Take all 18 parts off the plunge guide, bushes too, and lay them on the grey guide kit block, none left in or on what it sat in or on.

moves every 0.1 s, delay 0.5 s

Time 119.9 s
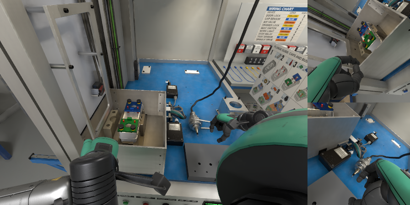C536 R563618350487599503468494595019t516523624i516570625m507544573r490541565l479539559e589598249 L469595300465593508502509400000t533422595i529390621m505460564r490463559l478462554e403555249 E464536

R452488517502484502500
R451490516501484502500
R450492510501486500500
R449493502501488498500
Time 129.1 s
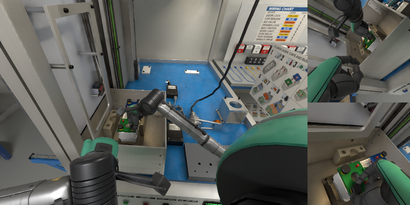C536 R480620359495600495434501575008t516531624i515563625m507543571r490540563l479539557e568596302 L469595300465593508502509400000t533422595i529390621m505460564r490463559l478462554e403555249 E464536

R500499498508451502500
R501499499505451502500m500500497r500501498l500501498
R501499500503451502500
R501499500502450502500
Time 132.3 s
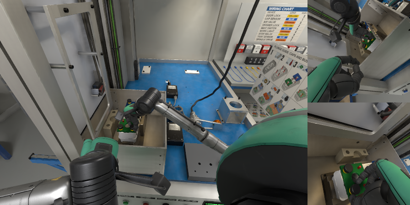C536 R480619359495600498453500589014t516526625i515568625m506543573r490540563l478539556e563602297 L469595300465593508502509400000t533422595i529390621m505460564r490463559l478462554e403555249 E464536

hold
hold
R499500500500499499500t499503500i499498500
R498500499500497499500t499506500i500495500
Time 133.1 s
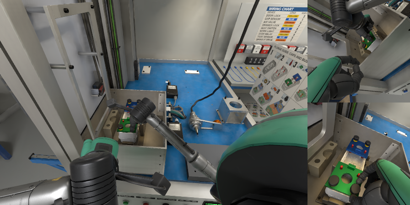C536 R481620359474596503514500599014t516526625i515568625m507543574r490540566l478539560e555608289 L469596300465593508502509400000t533422595i529390621m505460564r490463559l478462554e403555249 E464536

R499499501502464492500t501517495i502486495m500500497r500500497
R498499501503456491500t500518495m500500497r500500497l501500497
R497499501505452491500i502486495m500500497r500500497
R497499500507451492500m500500497r500500497l501500498
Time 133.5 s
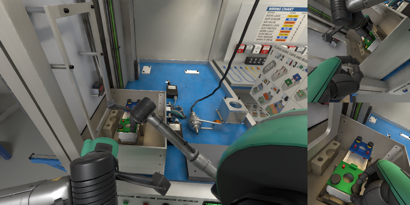C536 R480620359475597501504500600010t515529625i515564626m507543574r490540566l478539560e558607291 L469596300465593508502509400000t533422595i529390621m505460564r490463559l478462554e403555249 E464536

R498499499508451494500m500500497r500500497l500500498
R498499498509451495500m500500497r500500497l500500498
R498499498510452497500
R499500498510452499500t500516495m500500497r500501497l500501498
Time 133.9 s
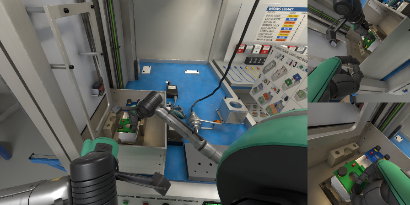C536 R480620359491599494449500586008t516530624i515563625m507543571r490540563l479539557e566599299 L469596300465593508502509400000t533422595i529390621m505460564r490463559l478462554e403555249 E464536

R500500498509451501500
R500500498508451503500m500500497l500501498
R500500499505450503500
R500500500503450502500m500501498r500501499l500501499
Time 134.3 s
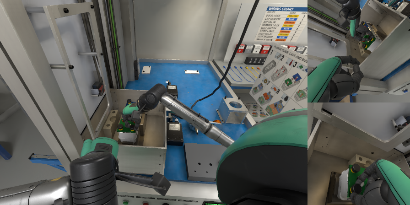C536 R480620359503600504405501530008t515530624i515563625m507544567r490540560l479539554e570591307 L469596300465593508502509400000t533422595i529390621m505460564r490463559l478462554e403555249 E464536

R500500500502450502500
R500499500501451502500
R499499500500459502500r499501499l500501499
R499499500500469502500
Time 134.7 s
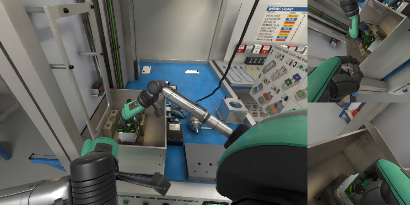C536 R480620359492598516413501450008t515530624i515562625m507544564r490541557l478541552e565586314 L469596300465593508502509400000t533422595i529390621m505460564r490463559l478462554e403555249 E464536

R499499499500482501500
hold
hold
R499499499500504500500t499512496i502489497r500501500
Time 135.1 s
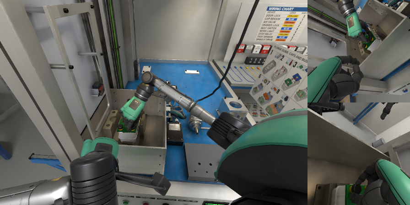C536 R480620359480598507464500407008t516531624i515563625m507545563r490542556l478542551e552581321 L469596300465593508502509400000t533422595i529390621m505460564r490463559l478462554e403555249 E464536

R499498498501510500500t500504499i501496499
R499498498501521502500t500499500i500501500r500499500e524507493
R499499498501532503500t500499500r500499500
R499500497502544504500t500499500i499502500
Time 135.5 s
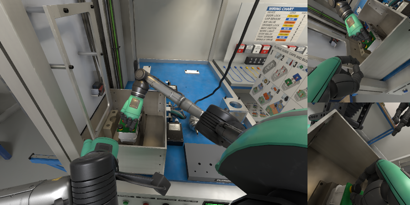C536 R480620359478597504479499402008t516531624i515563625m507545563r490542556l478542551e548579322 L469596300465593508502509400000t533422595i529390621m505460564r490463559l478462554e403555249 E464536

R499500497503553503500t501499500i500502500
R500500498502556502500i500501500
R498499498500556501500
R497499500496556500500t500499500m500499503r500499502l500499501e511510485
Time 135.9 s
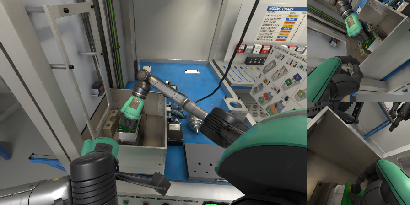C536 R480620358478597510457500410011t516528625i516564625m507545563r490542556l478542551e557582319 L469596300465593508502509400000t533422595i529390621m505460564r490463559l478462554e403555249 E464536

R497499502491556500500t499499500i500501500m500499506r500499504l501497503
R498500503488556503500r500499507l501498506
R499500504487556506500i500502501m499500504l500500504
R502501503487555509500r500500504l500500503
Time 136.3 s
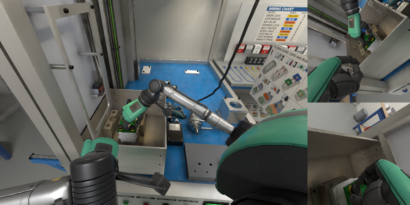C536 R480620358491596527406501465013t516527625i515565625m507545563r490542556l478542551e574586310 L469596300465593508502509400000t533422595i529390621m505460564r490463559l478462554e403555249 E464536

R503501502488555511500m500500502r500500502l500500502e476526480
R504500501490555514500m500500502r500500502
R504501500493553516500m500500502r500500502l501500502
R504502499497543514500m500500502
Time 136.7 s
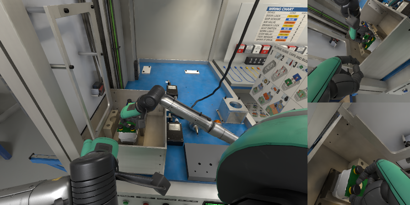C536 R480619359506599512411499546014t516526625i515567625m507543568r490540561l478540555e570593305 L469596300465593508502509400000t533422595i529390621m505460564r490463559l478462554e403555249 E464536

R503502498499532511500m500500502
R502501499500518506500m500500502l500499501
Rm500500502
hold
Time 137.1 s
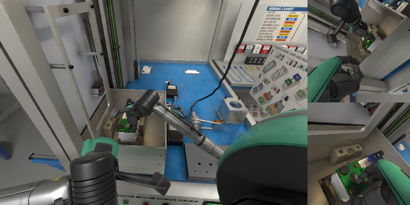C536 R480619359488599497473500596015t515526625i515568626m506543571r490540565l478540558e560604295 L469595300465593508502509400000t533422595i529390621m505460564r490463559l478462554e403555249 E464536

hold
Rt500504500i500495500
R499500499499498498500t499506500i500493500
R499500499499496498500i500493500
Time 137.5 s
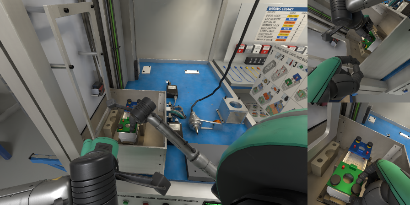C536 R481619359473596503512500599015t515526625i515568626m506543573r490540566l479539559e556608289 L469595300465593508502509400000t533422595i529390621m505460564r490463559l478462554e403555249 E464536

R500500500500493498500t500502499i500496499
R500500501500484497500t501507498i501490497m500500499r500500499l501500499
R499500501501474494500t501513496i502485495m500500497r500500497l501500497
R498499501502463492500t501517495i503482494
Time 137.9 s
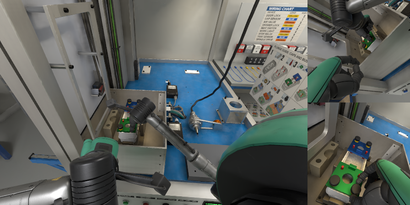C536 R480619359474597503512500599012t515528625i515566626m506543574r490540566l478539560e556607290 L469595300465593508502509400000t533422595i529390621m505460564r490463559l478462554e403555249 E464536

R497499501503455491500m500500497r500500497l501500497
R497499500505453492500m500500497r500500497l501500497
R497499499506452493500m500500497
R498499499508452494500t500517495m500500497r500500497l500500498
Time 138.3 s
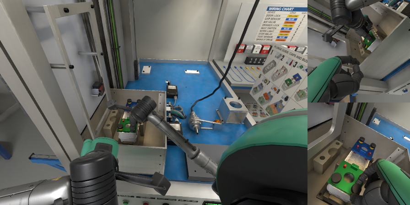C536 R480620359480598497487500599008t516530625i515563626m507543573r490540565l479539558e560605293 L469595300465593508502509400000t533422595i529390621m505460564r490463559l478462554e403555249 E464536

R498499498509452495500m500500497l500500498
R499500498510452497500m500500497r500501497
R500500498510452499500
R501500498509452501500m500500497l500501499
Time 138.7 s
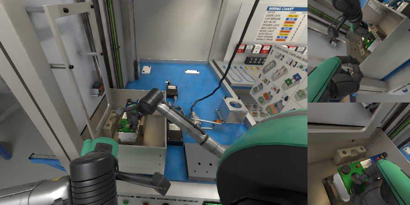C536 R480620359495600495434501575008t516530624i515562626m507543569r490540561l479539555e567596302 L469595300465593508502509400000t533422595i529390621m505460564r490463559l478462554e403555249 E464536

R501500499507451502500
R501500499505451502500m500501498r500501499l500501499
R501500500503451502500
R501500500501451502500
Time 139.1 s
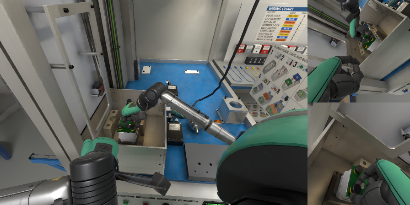C536 R480620359502600509401501512008t516530624i515562626m507544566r490540558l479539553e570589309 L469595300465593508502509400000t533422595i529390621m505460564r490463559l478462554e403555249 E464536

R501500501501452502500r499501499l500501499
R500500501501459502500
R500500500500469501500
R499500500500483500500
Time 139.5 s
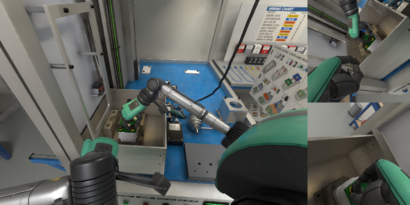C536 R480620358490598516418501443008t516530624i515562626m507544563r490541557l479540552e562585316 L469595300465593508502509400000t533422595i529390621m505460564r490463559l478462554e403555249 E464536

hold
hold
R499499499500504500500t499512497i502487496r500501500
R499498498500510501500t500504499i501496499
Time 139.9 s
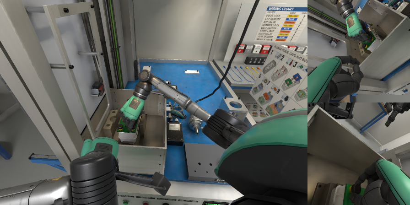C536 R480620359479597507469500405008t516530624i515562626m507544563r490542556l478541551e549580322 L469595300465593508502509400000t533422595i529390621m505460564r490463559l478462554e403555249 E464536

R499498498501521502500t500499500i500501500r500499500
R499499498502532503500r500499500e536510487
R500500498503544503500t500499500i499502500
R500500497503553503500t500499500i499503500
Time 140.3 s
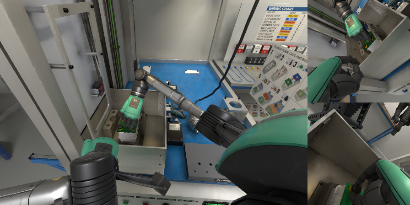C536 R480620359478598504478500403008t516530625i515562626m507544563r490542556l478541551e548580322 L469595300465593508502509400000t533422595i529390621m505460564r490463559l478462554e403555249 E464536

R499500498502556502500t501497500i500504500
R498499499500557501500
R497499500496557500500t500499500i500503500m500500502r500499502l500499501e511511485
R497499502491556501500i500501500m500499506r500499504l501498505
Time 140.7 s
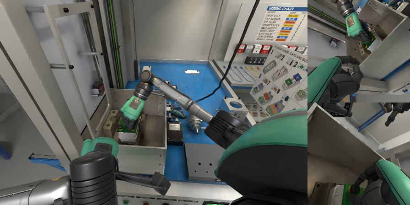C536 R480620358479597515443501418012t516527625i515563626m507544563r490542556l478541551e562584316 L469596300465593508502509400000t533422595i529390621m505460564r490463559l478462554e403555249 E464536

R498500503488556503500t499501500l500499504
R500500504488556505500m499501505r500499506
R502500503488555509500m499501504l500500502e477524484
R503500502488555512500r500500504
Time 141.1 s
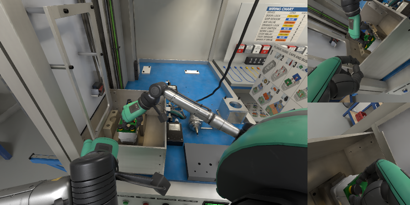C536 R480619358498596527401501487016t517525625i515567626m507544563r490542556l478541551e574588308 L469596300465593508502509400000t533422595i529390621m505460564r490463559l478462554e403556249 E464536

R504501501491555515500m500500502r500500502
R504501500494553516500m500500502r500500502l501500502
R504501499497543514500
R503501499499532511500t499500499m500500502
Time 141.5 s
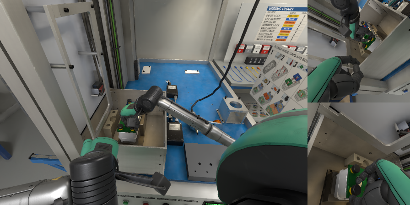C536 R480619359505600506424500565016t516525625i515568626m506544569r490540562l478540555e567596303 L469595300465593508502509400000t533422595i529390621m505460564r490463559l478462554e403555249 E464536

R501501499500518506500l500500502
hold
hold
R501501500
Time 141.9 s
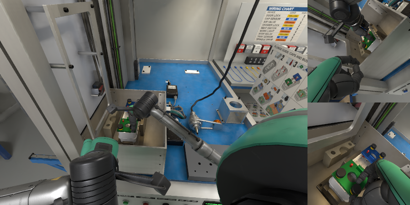C536 R480619359481598498491500600016t516526625i515568626m506544572r490540566l479539557e558606293 L469595300465593508502509400000t533422595i529390621m505460564r490463559l478462554e403555249 E464536

Rt500501500i500495499
Rt500504500i500493499
R500500500500498499500i500494500
R500500500499496499500t500503500i500501500
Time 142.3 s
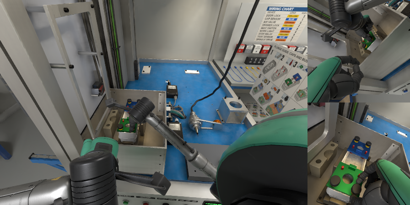C536 R480619359474596504513500599016t515526624i515568626m506544574r490540566l479539559e555607290 L469595300465593508502509400000t533422595i529390621m505460564r490463559l478462554e403555249 E464536

R500500500499492498500t500499500i500498499
R500500501500484496500t500505499i501492498m500499499r500500499l500500499
R499500502501474495500t501511497i502486496m500500497r500500497l500500497
R498499501502463493500t501515496i502484495l501500497
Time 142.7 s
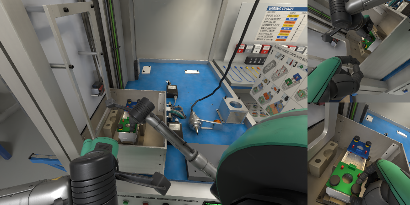C536 R481619359474597503513500599011t515528624i515564625m506544574r490540566l479539560e556607290 L469595300465593508502509400000t533422595i529390621m505460564r490463559l478462554e403555249 E464536

R497499500503456491500m500500497r500500497
R497499500505453491500m500500497r500500497l501501498
R497499499506452492500m500500497l501500498
R498500498507451494500m500500497r500500497l500500498
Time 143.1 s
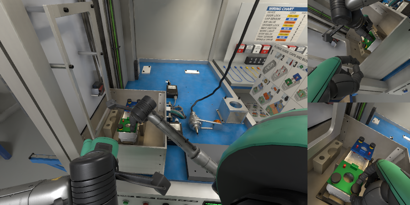C536 R481619359479598498494500600010t515529624i515563625m506544573r490540566l478539559e560605293 L469595300465593508502509400000t533422595i529390621m505460564r490463559l478462554e403555249 E464536

R499500497509451496500m500500497r500500497l500500498
R499500497510452497500
R500500497510452499500i503485495m500500497r500501498l500501498
R501500497509451501500
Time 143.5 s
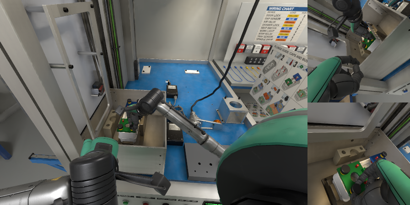C537 R480619359495600495434501575009t516530624i515562625m506544569r490540562l479540556e568596302 L469595300465593508502509400000t533422595i529390621m505460564r490463559l478462554e403555249 E464536

R502501498508451502500m500500497r500501498l500501498
R502501498505451502500
R502500499503451502500
R502500500502451502500m500501499r499502499
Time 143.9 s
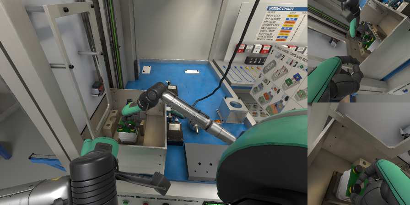C536 R480620359502600508401501512009t515530624i515562625m506544566r490540559l479540553e570589309 L469595300465593508502509400000t533422595i529390621m505460564r490463559l478462554e403555249 E464536

R501500501501452502500
R501500501501459501500
R501500500501470501500
R501500500500483501500
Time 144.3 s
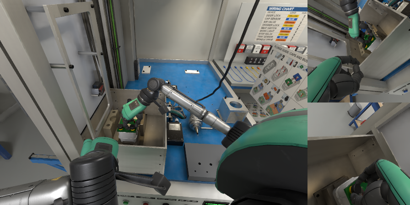C536 R480620359490598515418500443009t515530624i516562625m506544563r490541557l478541551e563585316 L469595300465593508502509400000t533422595i529390621m505460564r490463559l478462554e403555249 E464536

hold
hold
hold
R500499499501504500500t501507498i501493498
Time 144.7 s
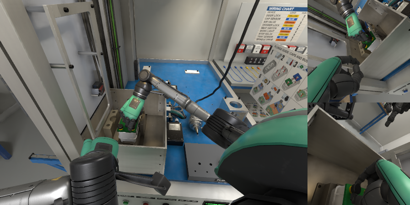C536 R480620358479598506470500405009t515530624i516562625m506545562r490542556l478541551e549580322 L469595300465593508502509400000t533422595i529390621m505460564r490463559l478462554e403555249 E464536

R500498499501510501500t500501500i500500501
R500498499501521502500t500499500i500501500e525507493
R500499498502533503500t500499500i500501500
R500500497503544504500t501498500i500502499
